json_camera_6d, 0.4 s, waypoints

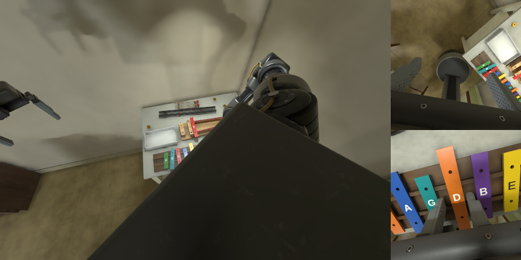R 165 100 853, 1 54 84, 97 -20 12, 36. L -473 -6 378, 0 54 84, 66 -63 41, 110. Base. Head -49 57. Camera 818, 0 -54 -84
{"right": {"position": [0.165, 0.100, 0.853], "rotation": [-0.237, -0.818, 0.524, 0.972, -0.202, 0.123], "gripper": 0.036}, "left": {"position": [-0.473, -0.006, 0.378], "rotation": [-0.752, -0.555, 0.356, 0.659, -0.633, 0.406], "gripper": 0.110}, "base": [0.000, 0.000, 0.000], "head": [-0.851, 1.001]}

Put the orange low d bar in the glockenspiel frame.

{"right": {"position": [0.168, 0.110, 0.868], "rotation": [-0.245, -0.818, 0.521, 0.970, -0.205, 0.135], "gripper": 0.036}, "left": {"position": [-0.473, -0.007, 0.378], "rotation": [-0.752, -0.555, 0.356, 0.659, -0.633, 0.406], "gripper": 0.110}, "base": [0.000, 0.000, 0.000], "head": [-0.849, 1.001]}
